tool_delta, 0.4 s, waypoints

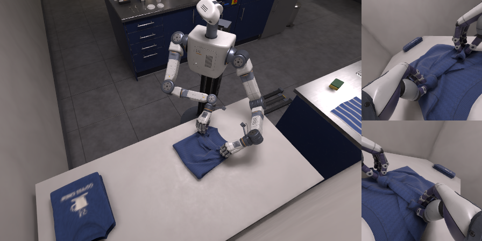R 164 1136 730, 3 92 -39, -61 -30 -73, 7, tips 16 36 124, 21 58 125, 4 59 125, -12 58 122, -28 60 109. L 275 1136 581, -34 94 3, 89 31 33, 3, tips 16 -41 123, 21 -58 125, 4 -58 125, -12 -55 122, -27 -57 109. Base. Camera 1183, 0 81 59, 100 0 0

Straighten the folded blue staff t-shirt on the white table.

R504494493500500500518t500490500i500508500m500508500r500509499l501509500 L504506493500500500524t498515501i500491500m500491500r500489500l500488500 B500500500
